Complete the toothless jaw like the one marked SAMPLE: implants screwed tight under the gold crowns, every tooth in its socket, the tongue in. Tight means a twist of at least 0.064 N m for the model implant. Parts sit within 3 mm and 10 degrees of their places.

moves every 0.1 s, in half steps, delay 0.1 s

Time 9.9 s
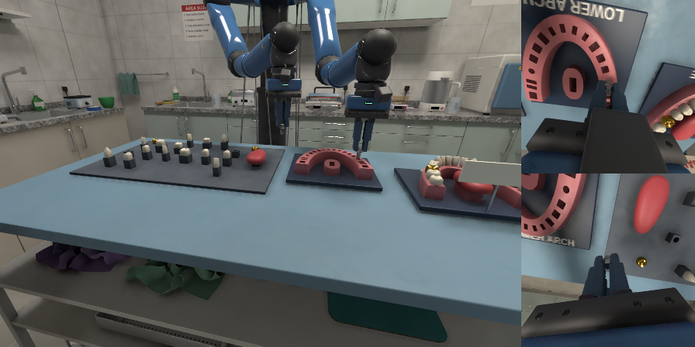C523 R515537430500600500401500485011e481491501 L563547397500600499597500474011e560498477

hold
hold
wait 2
L502506501
L502512501503500500500
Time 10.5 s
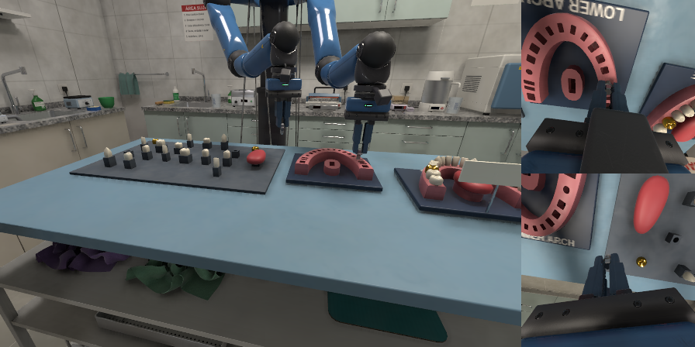C523 R515537430500600500401500485011e481491501 L563547397500600499597500474011e560498477

L500510503
L500506503500506500500
L502504501500544500500
L502502501500586500500
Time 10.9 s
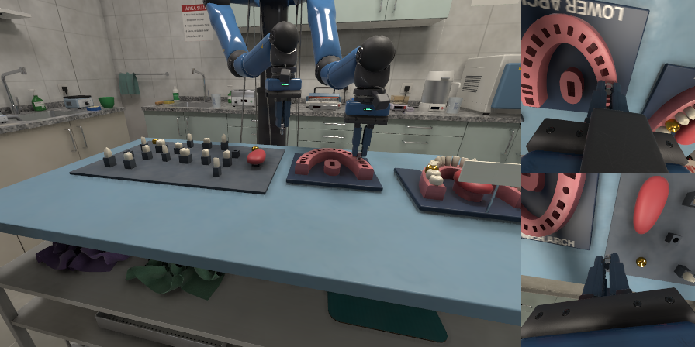C523 R515537430500600500401500485011e481491501 L563549397500600500592500460011e560498477

L502502501500604500500
L502502501500606500500
L502502501500608500500
L502502501500608500500
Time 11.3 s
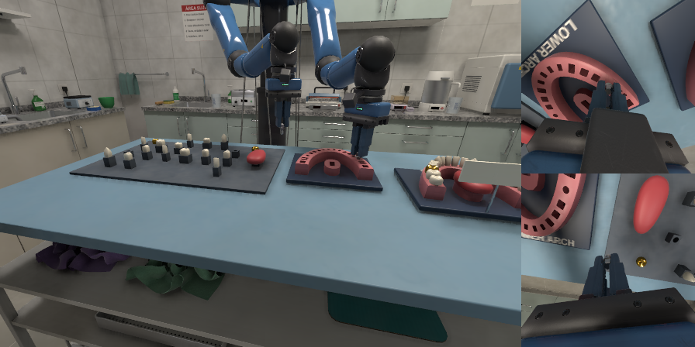C523 R515537430500600500401500485011e481491501 L563549397500600500534500406011e560498477

L502502501500606500500
L502502501500606500500
L502502501500608500500
L502502501500606500500
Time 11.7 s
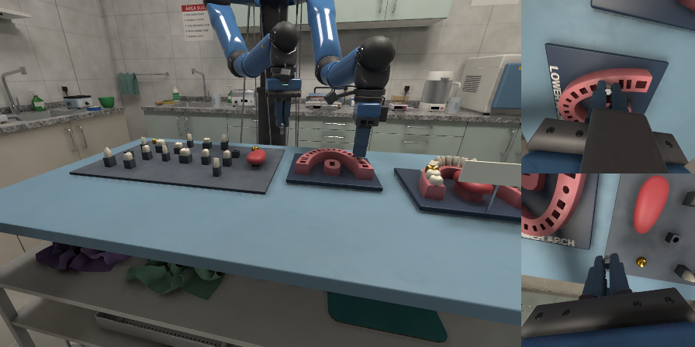C523 R515537430500600500401500485011e481491501 L563549397500600500454500411011e560498477

L502502501500606500500
L502502501500606500500
L502502501500608500500
L502502501500606500500
